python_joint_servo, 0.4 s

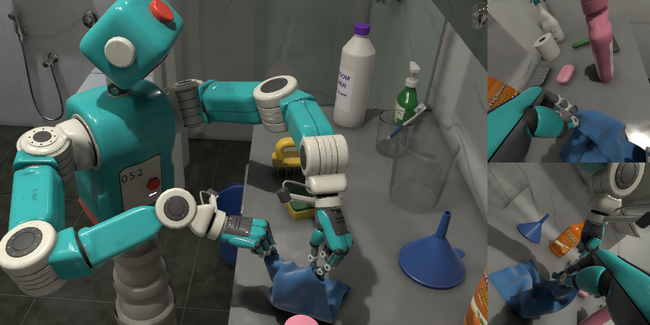R joints 87 33 -75 109 -136 47 -127, 412 40 110, 31 41 -86, 71 50 49, 0, tips 10 27 83, 11 35 83, 4 29 42, -7 28 37, -14 27 34. L joints 115 22 -104 56 108 -59 40, 491 57 126, -14 -36 -92, -99 3 13, 0, tips 8 -26 81, 11 -36 82, 4 -30 42, -6 -28 37, -14 -28 34. Torso joints 324. Camera 789 -336 654, -62 53 -58, 65 76 1
right.servo_j([1.511, 0.576, -1.307, 1.908, -2.370, 0.817, -2.209])
right.gripper.move(0.000)
right.move_thumb(0.010, 0.027, 0.083)
right.move_index(0.011, 0.035, 0.083)
right.move_middle(0.004, 0.029, 0.042)
right.move_ring(-0.007, 0.028, 0.037)
right.move_little(-0.014, 0.027, 0.034)
left.servo_j([2.006, 0.377, -1.816, 0.980, 1.878, -1.034, 0.698])
left.gripper.move(0.000)
left.move_thumb(0.008, -0.026, 0.081)
left.move_index(0.011, -0.036, 0.082)
left.move_middle(0.004, -0.030, 0.042)
left.move_ring(-0.006, -0.028, 0.037)
left.move_little(-0.014, -0.028, 0.034)
torso.move(0.324)

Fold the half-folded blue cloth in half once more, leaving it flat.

right.servo_j([1.479, 0.668, -1.291, 1.950, -2.407, 0.820, -2.179])
right.move_thumb(0.012, 0.048, 0.075)
right.move_index(0.014, 0.017, 0.074)
right.move_middle(0.004, 0.029, 0.041)
left.servo_j([1.988, 0.378, -1.818, 1.007, 1.853, -0.977, 0.721])
left.move_thumb(0.012, -0.039, 0.076)
left.move_index(0.012, -0.026, 0.077)
